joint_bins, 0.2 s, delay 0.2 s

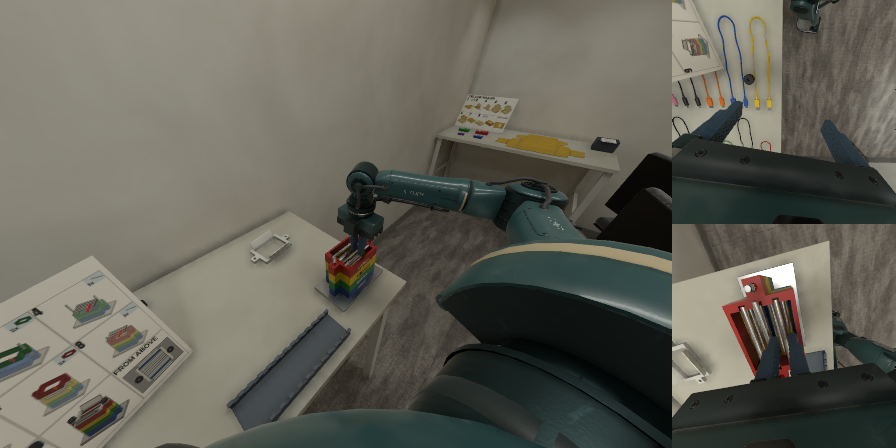R joints 63 69 -66 105 -100 90 111, 429 -363 155, 0 0 -100, -98 -21 0, 14. L joints 91 138 -85 140 -86 94 -88, 131 459 227, 0 0 -100, -100 0 0, 110. Torso joints 440. Base. Head -36 37. Camera 100 -51 582, 64 -47 -61, -59 -81 0

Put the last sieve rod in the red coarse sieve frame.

131 118 125 123 116 133 133 32 128 128 128 128 128 128 128 255 128 128 128 128 128 128
